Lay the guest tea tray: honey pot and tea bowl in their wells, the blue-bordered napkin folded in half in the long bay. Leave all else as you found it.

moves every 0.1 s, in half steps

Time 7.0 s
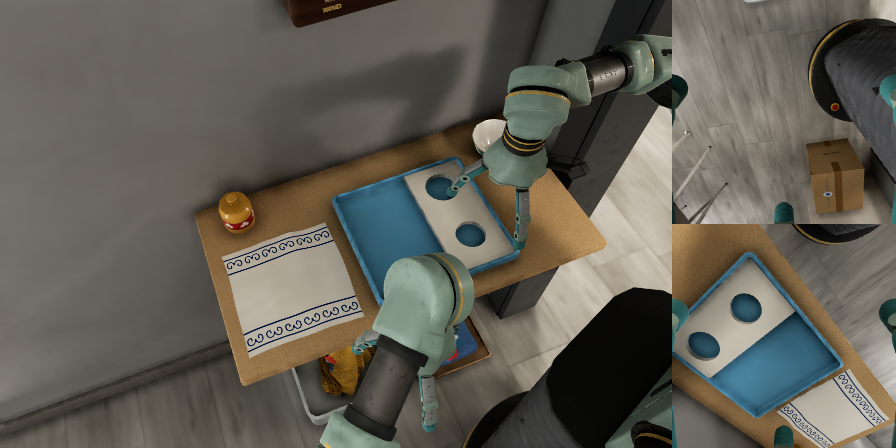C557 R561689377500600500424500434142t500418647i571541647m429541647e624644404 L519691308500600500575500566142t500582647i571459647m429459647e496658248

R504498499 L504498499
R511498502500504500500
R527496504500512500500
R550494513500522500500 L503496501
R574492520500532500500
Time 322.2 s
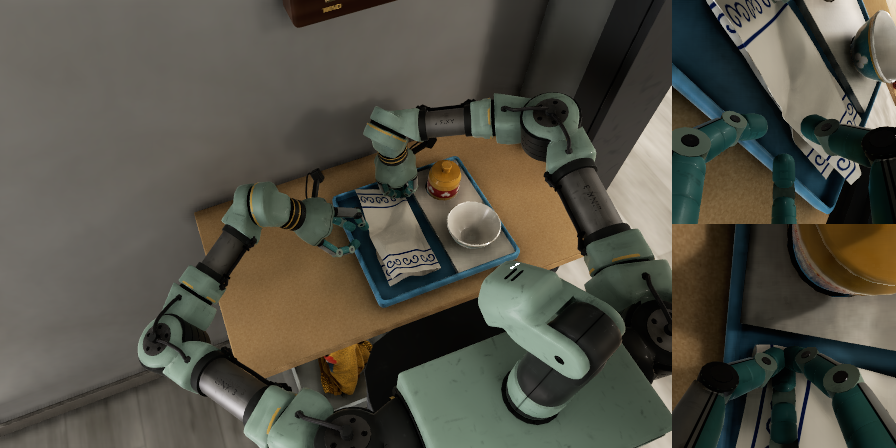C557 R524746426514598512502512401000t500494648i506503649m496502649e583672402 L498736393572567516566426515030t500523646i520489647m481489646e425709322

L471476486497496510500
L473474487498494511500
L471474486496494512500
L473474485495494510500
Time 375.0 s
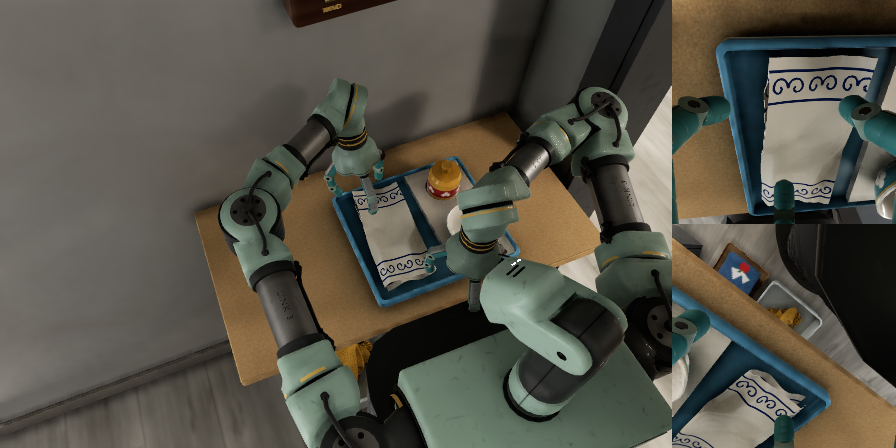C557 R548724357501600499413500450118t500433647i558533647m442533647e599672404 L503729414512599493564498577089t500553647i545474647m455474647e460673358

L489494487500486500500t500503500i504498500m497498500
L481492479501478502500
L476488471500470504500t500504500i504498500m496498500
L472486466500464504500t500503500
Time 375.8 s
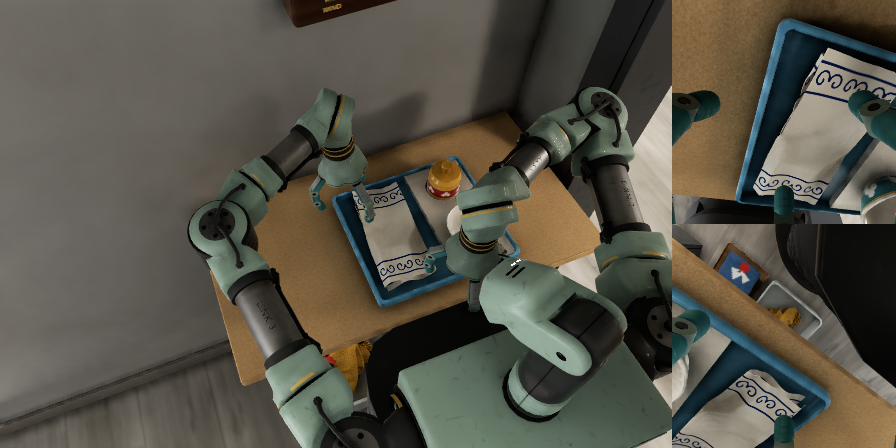C557 R548724357501600499413500450118t500433647i558533647m442533647e599672404 L496726407511599497536499593104t500560647i552470647m448470647e449673351

L472486466500462504500
L474486465498462505500t500505500i504497500m496497500e470506477
L474486465498462505500t500503500i503498500m497498500
L474488465498462505500t500505500i505497500m496497500
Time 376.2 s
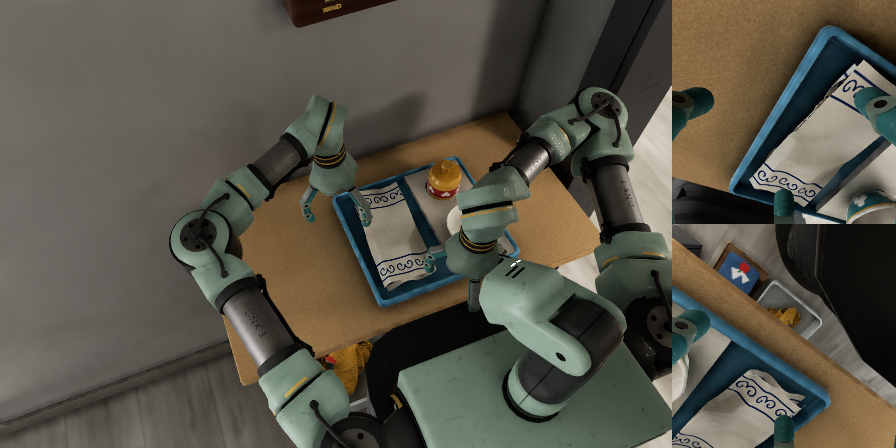C557 R548724357501600499413500450118t500433647i558533647m442533647e599672404 L491725401509600498515500599114t500565647i556468647m444468647e444673347

L474488465500462504500t500503499i503499499
L472486468500462504500t500505499i505498499m495497499
L474486467500462504500i503498500m497498500
L474488467500462504500t500505500i505497500m495498500
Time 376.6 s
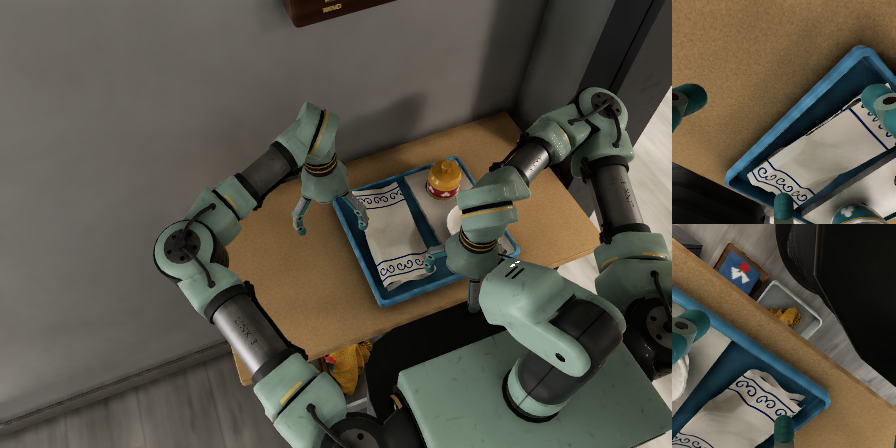C557 R548724357501600499413500450118t500433647i558533647m442533647e599672404 L487723396506600500493501600124t500570646i561465646m440465647e438673343

L474488465500462504500t500502500i502499500m498499500
L472488466500462504500t500505500i504498500m496498500
L472486466499462503500t500502500i502499500m498499500
L472486466500462504500t500505500i505497500m495497500
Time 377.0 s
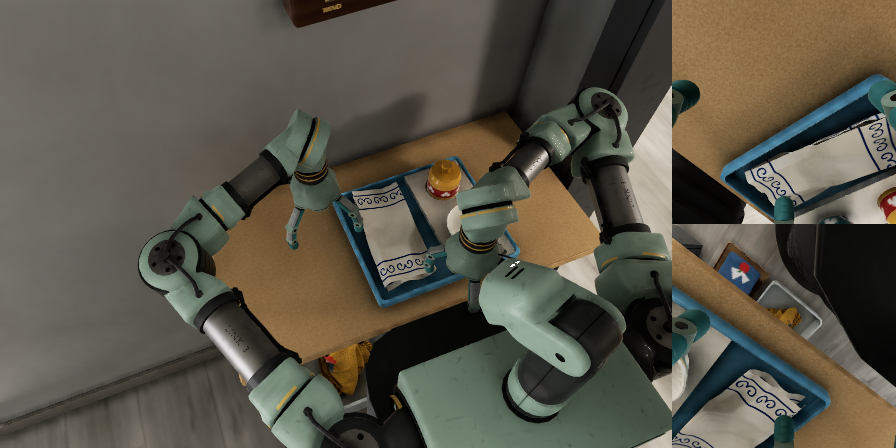C557 R548724357501600499413500450118t500433647i558533647m442533647e599672404 L482721391504600501472501596134t500575646i565463647m435463647e434673339

L472488466500462504500t500502500i502499500m498499500
L471488464498462505500t500505500i504497500m496497500
L474488465498462505500t500503500i502499500m498499500
L478488470500468504500t500504500i503498500m496498500
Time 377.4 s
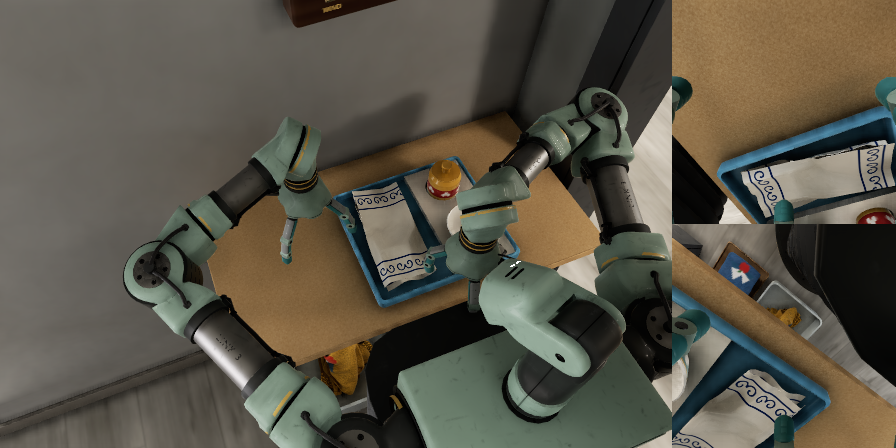C557 R548724357501600499413500450118t500433647i558533647m442533647e599672404 L477720386501600501452500588142t500580646i569460646m431460647e430673334

L484490476499474503500i502499500m498499500
hold
L497494493
hold
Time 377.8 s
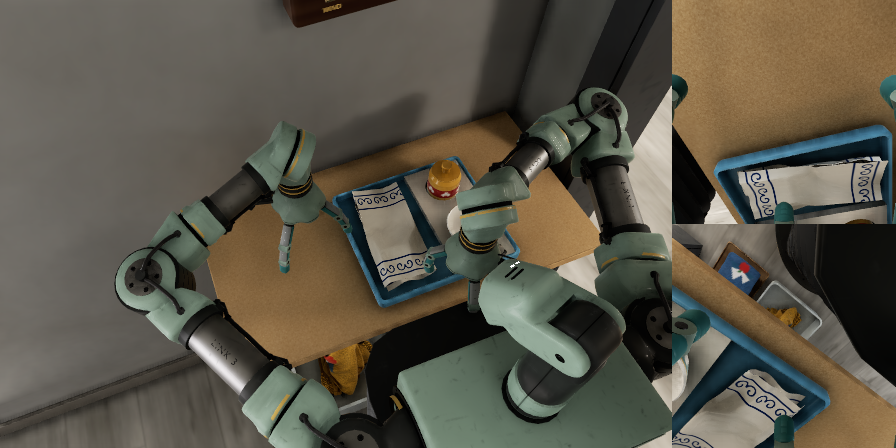C557 R548724357501600499413500450118t500433647i558533647m442533647e599672404 L475719383500600500442500582142t500582646i571459646m429459647e428672332

hold
hold
R504488499t500498500i502501500m498501500
R508476499t500496500i503502500m496502500
R511458502t500494500i505503500m495503500
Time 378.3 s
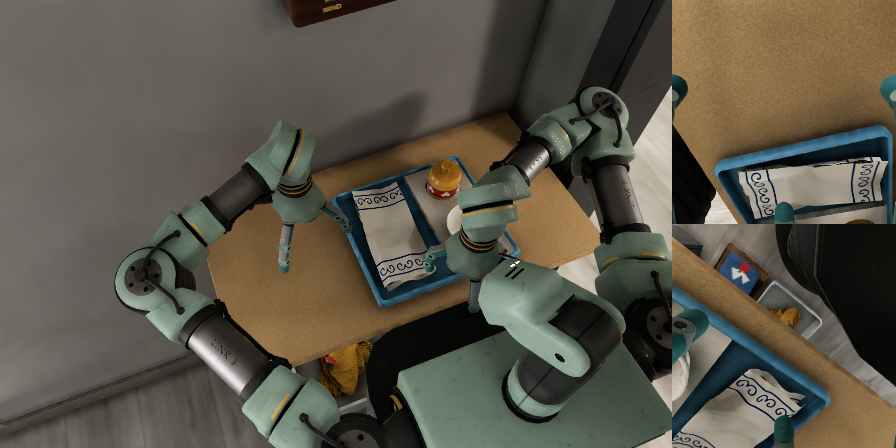C557 R549723357501600499414500450121t500432647i560534647m441534647e600671403 L475719383500600500442500582142t500582646i571459646m429459647e428672332

R515444505t500496500i503502500m497502500
R516436507t500494500i505503500m495503500
R515434505t500497500i502502500m497501500
R515436505t500493500i506504500m494504500
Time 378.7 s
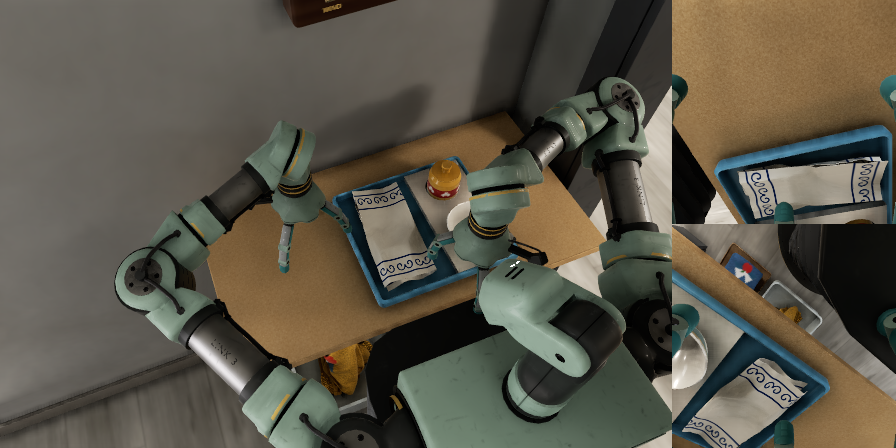C557 R551713358501600499414500450134t500425647i565537647m435538647e603665402 L475719383500600500442500582142t500582646i571459646m429459647e428672332

R515436505t500498500i502501500m498501500
R514444503t500494500i505503500m495503500
R511454502
R508472499 L501498497
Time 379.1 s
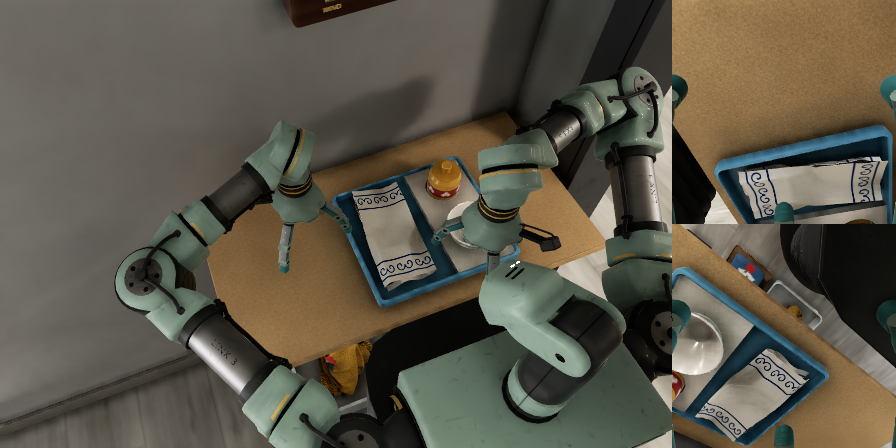C557 R553704359501600499413500450142t500419647i570541647m430541647e607658401 L475719383500600500442500582142t500582646i571459646m429459647e428672332

R504486499i501500500
hold
hold
hold
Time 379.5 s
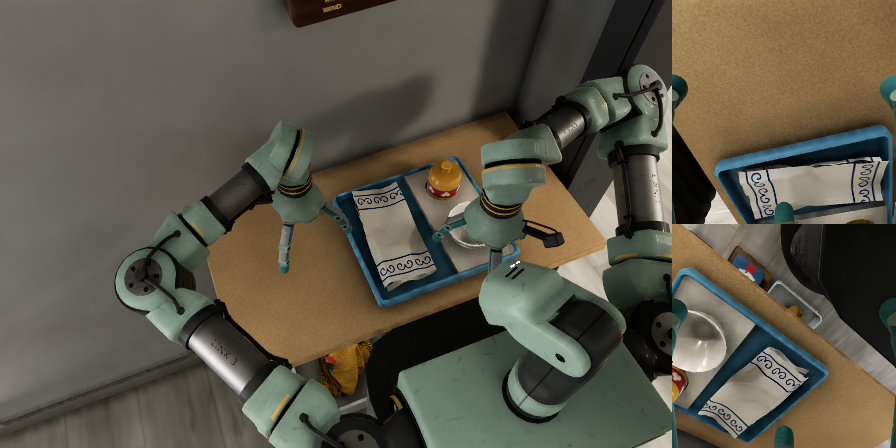C557 R553703359501600499413500450142t500417647i571541647m429541647e608657400 L475719383500600500442500582142t500582646i571459646m429459647e428672332

hold
hold
hold
hold
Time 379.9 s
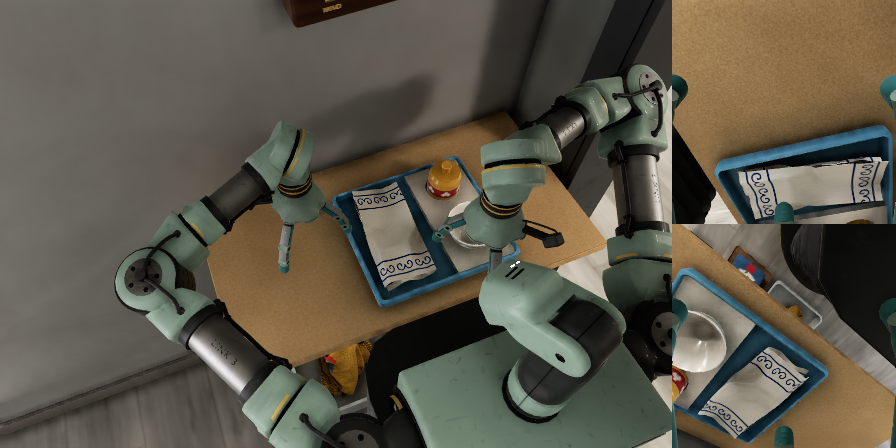C557 R553703359501600499413500450142t500417647i571541647m429541647e607657400 L475719383500600500442500582142t500582646i571459646m429459647e428672332

hold
hold
hold
hold
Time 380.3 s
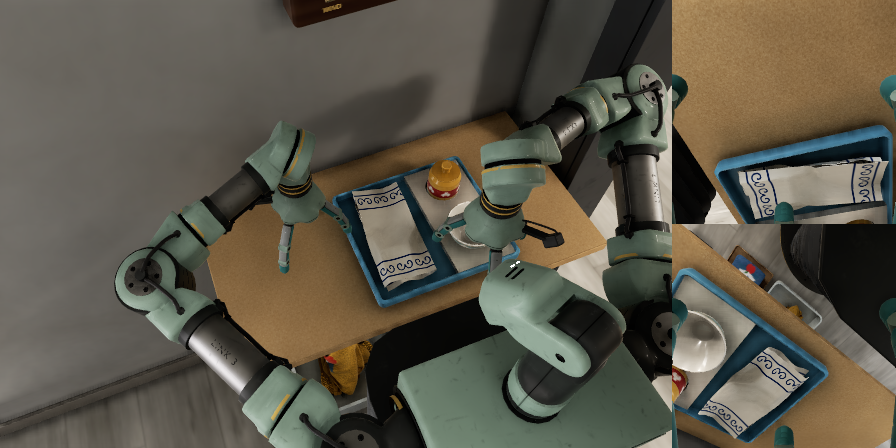C557 R553703359501600499413500450142t500417647i571541647m429541647e607657400 L475719383500600500442500582142t500582646i571459646m429459647e428672332

done
